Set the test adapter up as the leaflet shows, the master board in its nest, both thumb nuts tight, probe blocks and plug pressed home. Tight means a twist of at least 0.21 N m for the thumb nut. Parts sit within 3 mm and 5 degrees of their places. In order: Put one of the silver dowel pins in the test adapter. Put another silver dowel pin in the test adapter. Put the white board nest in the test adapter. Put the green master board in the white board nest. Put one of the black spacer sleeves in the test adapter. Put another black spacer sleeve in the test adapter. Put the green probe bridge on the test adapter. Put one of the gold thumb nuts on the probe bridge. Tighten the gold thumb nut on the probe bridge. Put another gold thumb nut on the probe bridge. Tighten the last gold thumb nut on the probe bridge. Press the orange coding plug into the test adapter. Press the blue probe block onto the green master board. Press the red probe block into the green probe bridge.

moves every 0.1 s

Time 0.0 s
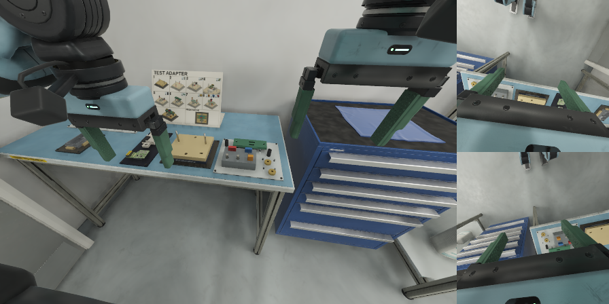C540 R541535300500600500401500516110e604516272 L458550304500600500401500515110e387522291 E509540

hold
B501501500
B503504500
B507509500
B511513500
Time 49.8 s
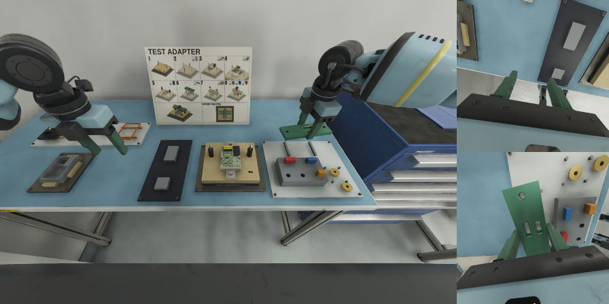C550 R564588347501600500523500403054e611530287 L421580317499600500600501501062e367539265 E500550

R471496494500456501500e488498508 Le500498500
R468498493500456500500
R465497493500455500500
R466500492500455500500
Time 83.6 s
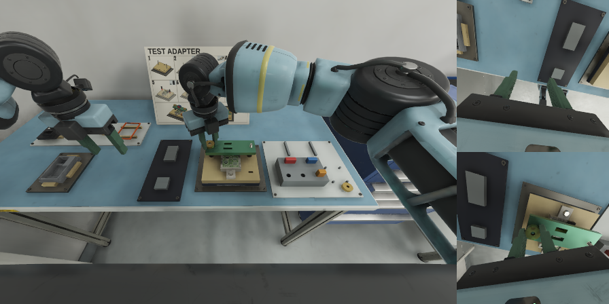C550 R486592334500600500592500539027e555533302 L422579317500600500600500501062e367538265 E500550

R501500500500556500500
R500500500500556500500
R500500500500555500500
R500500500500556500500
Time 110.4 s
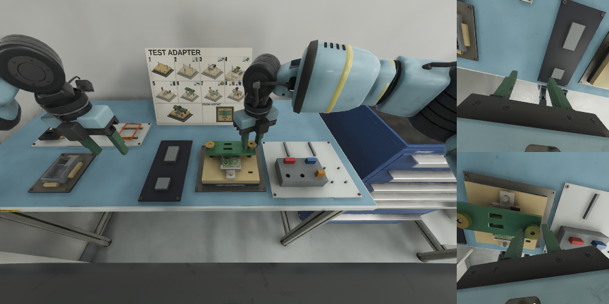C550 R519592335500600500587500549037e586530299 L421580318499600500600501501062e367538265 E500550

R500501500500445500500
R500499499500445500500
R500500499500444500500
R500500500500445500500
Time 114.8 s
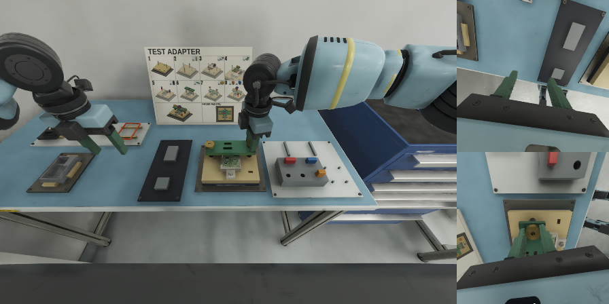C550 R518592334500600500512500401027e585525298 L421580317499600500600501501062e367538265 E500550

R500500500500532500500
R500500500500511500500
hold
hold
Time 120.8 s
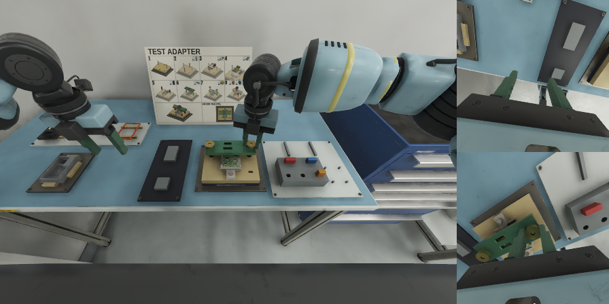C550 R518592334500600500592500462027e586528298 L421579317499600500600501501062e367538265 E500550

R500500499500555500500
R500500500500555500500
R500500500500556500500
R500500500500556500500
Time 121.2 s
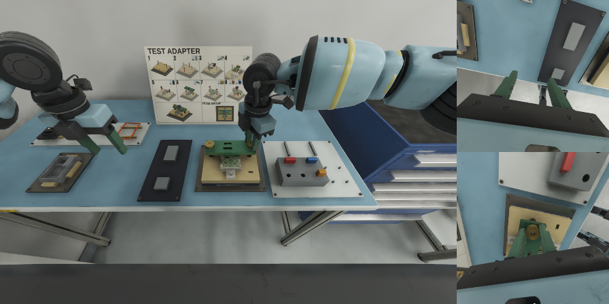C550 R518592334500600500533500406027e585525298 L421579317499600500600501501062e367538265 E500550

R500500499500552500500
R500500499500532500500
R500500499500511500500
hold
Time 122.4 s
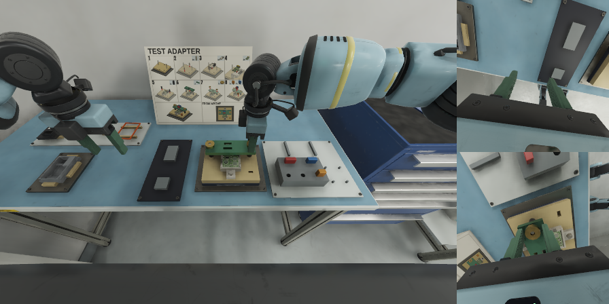C550 R518592334500600500499500400037e585525298 L421580317499600500600501501062e367538265 E500550

R501500500500447500500e502505501
R500501500500445500500e502507501
R499499501500445500500e501505500
R500500500500445500500
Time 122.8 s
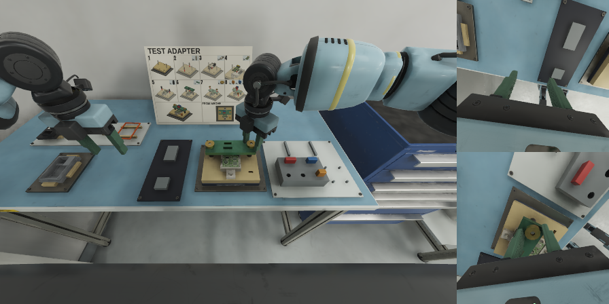C550 R519592334500600500573500432037e586527298 L421580317499600500600501501062e367538265 E500550

R500500500500445500500
R500502500500444500500
R499499500500444500500
R500500500500445500500
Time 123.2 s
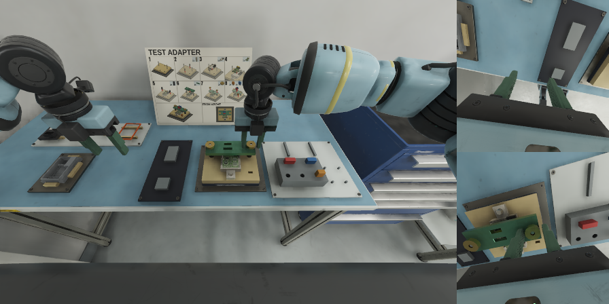C550 R519593335500600500600500510037e586531299 L421580318499600500600501501062e367538265 E500550

R500500500500445500500
R501500500500445500500e501502500
R500499500500444500500e501501500
R500499500500444500500e501502500
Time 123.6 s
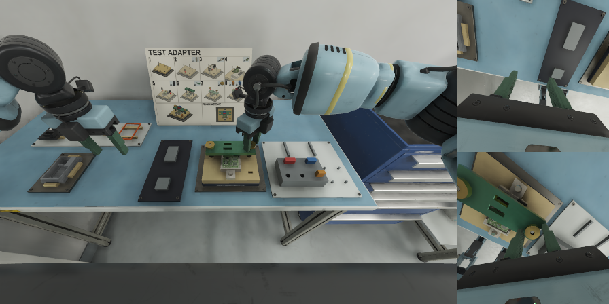C550 R519592335500600500559500581037e587532299 L421580318499600500600501501062e367538265 E500550

R500500500500445500500e501504500
R500500500500444500500e501503500
R500502500499445500500e499504501
R500500500499445500500
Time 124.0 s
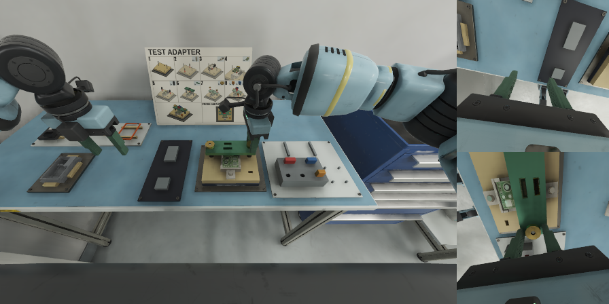C550 R519593335500600500479500598037e587533299 L421580318499600500600501501062e367538265 E500550

R500499500500445500500
R500501500500444500500
R500500501500444500500
R500500500500444500500
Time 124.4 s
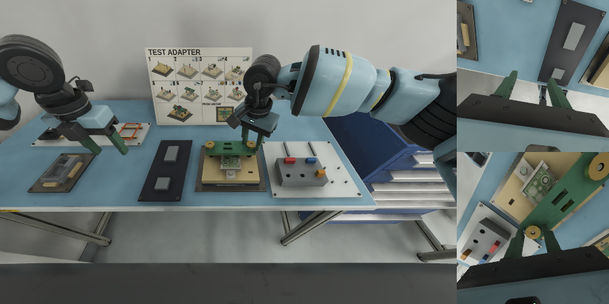C550 R519592335500600500413500549037e587536299 L421580318499600500600501501062e367538265 E500550

R500500499500445500500e500501500
R500500500500445500500
R500500500500444500500
R500501500500449500463
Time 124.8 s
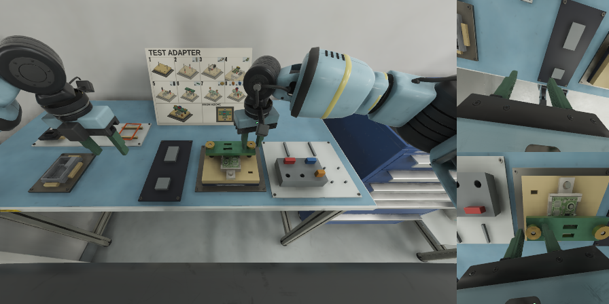C550 R519593335500600500406500467037e587537299 L421581318499600500600501501062e367538265 E500550

R500499500500468500500
R500500500
hold
R501500500500504500500
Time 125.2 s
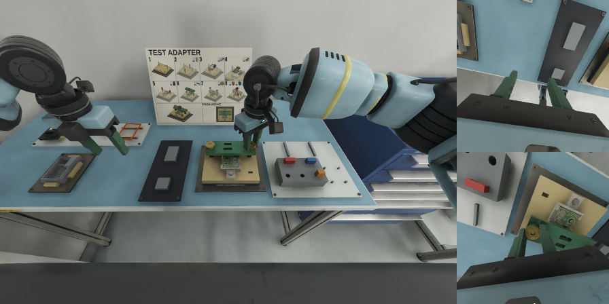C550 R518593335500600500419500442027e587538299 L421580318499600500600501501062e367538265 E500550

R501500500500524500500
R501500500500545500500e500495500
R500500500500555500500e499494500
R500500500500557500500e499496500
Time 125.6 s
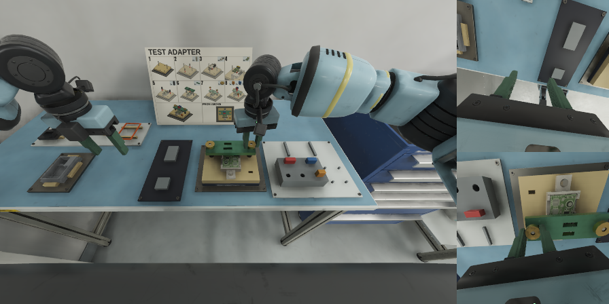C550 R518592335500600500400500494027e587536299 L422580318499600500600500501062e367538265 E500550

R500500500500557500500e499496500
R500500500500557500500
R501500500500557500500
R501500500500556500500
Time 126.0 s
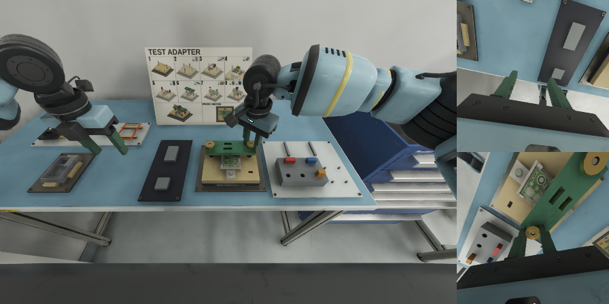C550 R518592335500600500431500572027e587535299 L421580318499600500600501501062e367538265 E500550

R501500500500556500500
R501500500500556500500e499494500
R501500500500557500500e500493499
R501500500500557500500e500495499
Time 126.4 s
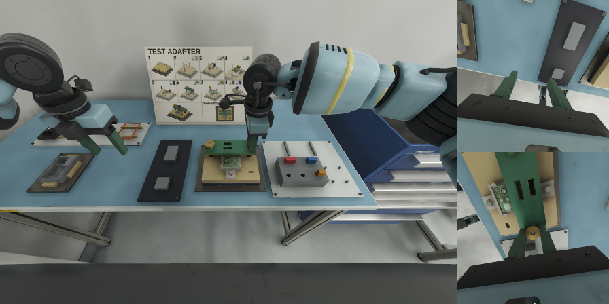C550 R519592335500600500509500600027e587533299 L421580317499600500600501501062e367538265 E500550

R501500500500557500500e500495499
R501500500500557500500
R501499500500556500500
R501499500500557500500
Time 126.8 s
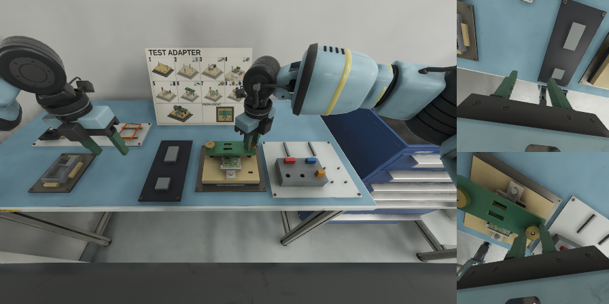C550 R519593335500600500581500558027e587532299 L421581318499600500600501501062e367538265 E500550

R500499500500557500500
R500499500500553500500e500493499
R500499500500534500500
R500500500500514500500
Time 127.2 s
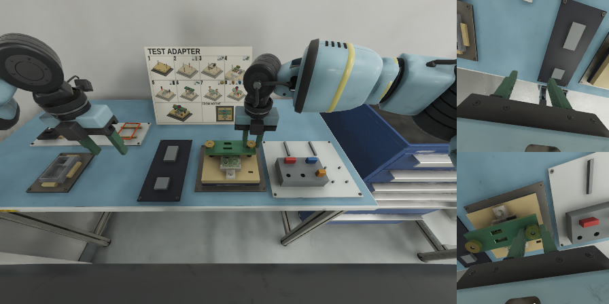C550 R518592334500600500600500493030e586529298 L421579317499600500600501501062e367538265 E500550

hold
hold
R500500500500501500514
R500500500500501500511
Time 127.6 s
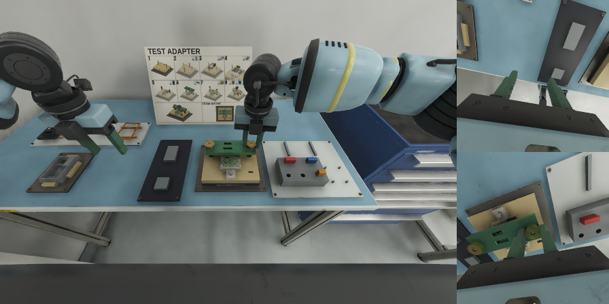C550 R518592334500600500599500490036e586529298 L421579317499600500600501501062e367538265 E500550

hold
hold
R501498500
R502489500
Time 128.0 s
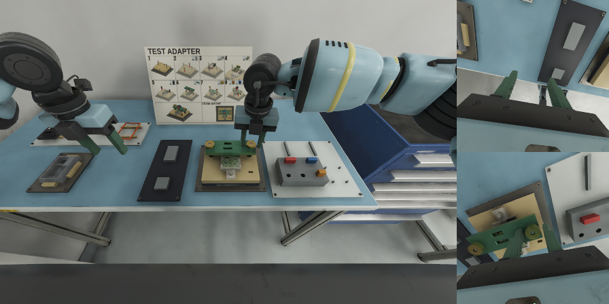C550 R519591334500600500599500489040e586529298 L421579317499600500600501501062e367538265 E500550

R506482498500500500492
R522488491500498500500
R540499484500497500500
R552506480500497500500
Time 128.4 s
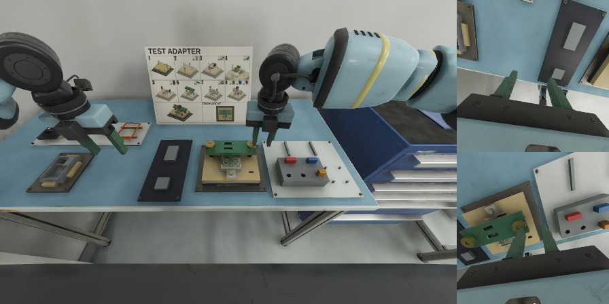C550 R528587330500600500600500492032e596527294 L422579317500600500600500501062e367538265 E500550

R557508478500496500500e552503472
R558507477500496499500e551503467
R558506478499496499500e548506464
R555507479499496500500e543509462
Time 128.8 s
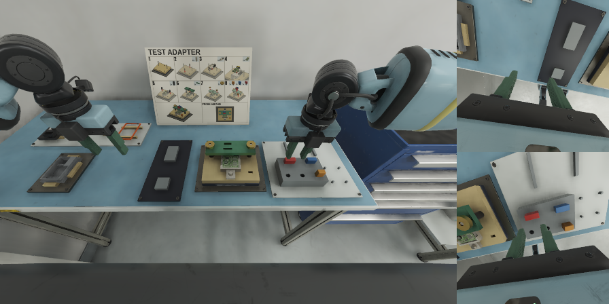C550 R553591321500600500600500497032e618529280 L421580318500600500600500501062e367538265 E500550

R552508480500496500500e538509461
R537510485
R522511491499499499500
R509507496499499499500
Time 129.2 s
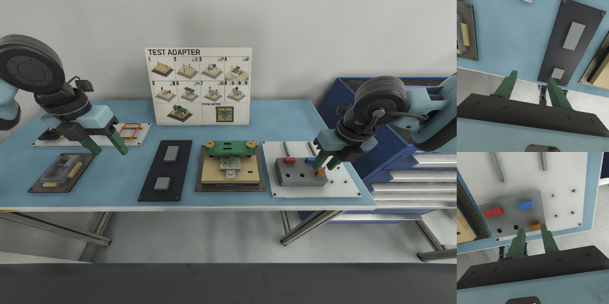C550 R570595314500600500600500502032e631533267 L421580318499600500600501501062e367538265 E500550

hold
R500500500500500500500
hold
R500501500
R500507500500501500500
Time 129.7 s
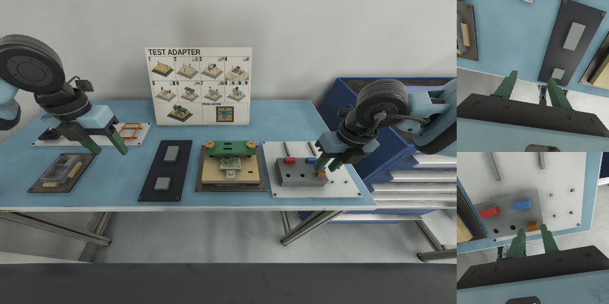C550 R571596314500600500600500502032e631534267 L421580318499600500600501501062e367538265 E500550

R500514500
R500516500500501500500
R500514500
R500509500
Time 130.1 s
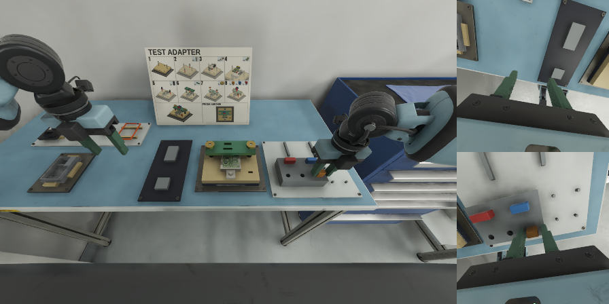C550 R571602314500600500600500500032e631536267 L421580318499600500600501501062e367538265 E500550

R500503500
hold
R500499500500500500468
hold
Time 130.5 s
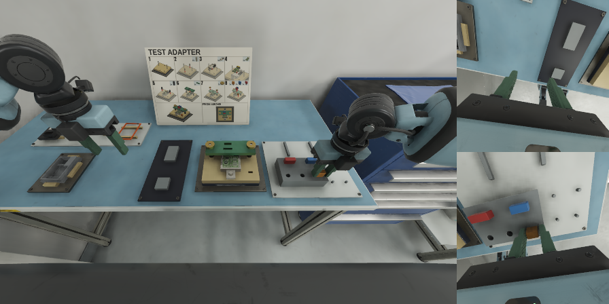C550 R571603314500600500600500500022e631537267 L421580318499600500600501501062e367538265 E500550

hold
hold
hold
R500494500
R500489500
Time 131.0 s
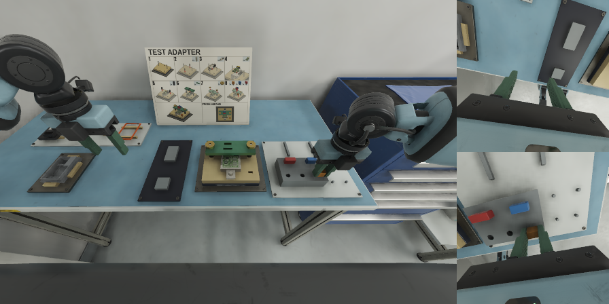C550 R571602314500600500600500500021e631536267 L421580318499600500600501501062e367538265 E500550

R500492500
hold
hold
R494494500
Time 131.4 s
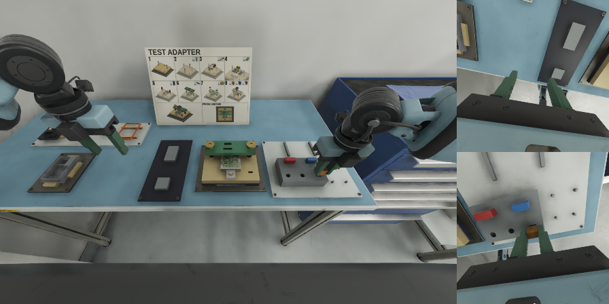C550 R571600314500600500600500500021e631536267 L421580318499600500600501501062e367538265 E500550

R485489500
R469492502e483491521
R455498504e473491531
R448500505e466494535
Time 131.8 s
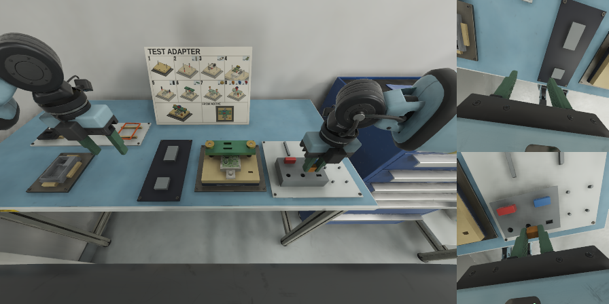C550 R558596314500600500600500500021e624532275 L421579317499600500600501501062e367538265 E500550

R445500504e462494534
R444501503
R445501504
R448502503500501501500
